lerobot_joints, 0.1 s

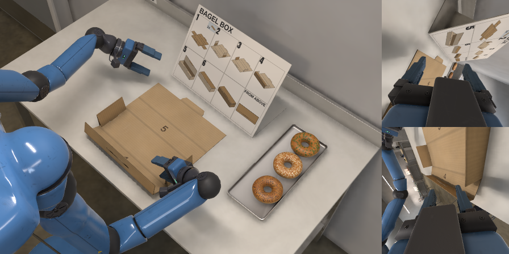R joints 19 4 102 61 -114 3, 438 -150 111, 1 85 -53, 0 -53 -85, 50. L joints 14 36 50 61 -70 7, 735 185 108, 50 -73 -47, 27 -39 88, 94. Torso joints 698. Base. Camera -57 -720 1356, 44 39 -81, 67 -74 0
{"right_j1.pos": 19.1, "right_j2.pos": 3.7, "right_j3.pos": 101.6, "right_j4.pos": 61.1, "right_j5.pos": -113.6, "right_j6.pos": 3.5, "right_grip.pos": 53, "left_j1.pos": 13.6, "left_j2.pos": 36.1, "left_j3.pos": 50.4, "left_j4.pos": 61.4, "left_j5.pos": -69.8, "left_j6.pos": 6.8, "left_grip.pos": 100, "t1.pos": 697.7, "forward.pos": 0.0, "left.pos": 0.0, "turn_left.pos": 0.0}

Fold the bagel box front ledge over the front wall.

{"right_j1.pos": 19.1, "right_j2.pos": 4.1, "right_j3.pos": 103.5, "right_j4.pos": 62.2, "right_j5.pos": -114.8, "right_j6.pos": 5.8, "right_grip.pos": 53, "left_j1.pos": 13.6, "left_j2.pos": 36.1, "left_j3.pos": 50.8, "left_j4.pos": 61.2, "left_j5.pos": -70.0, "left_j6.pos": 7.3, "left_grip.pos": 100, "t1.pos": 683.7, "forward.pos": 0.0, "left.pos": 0.0, "turn_left.pos": 0.0}
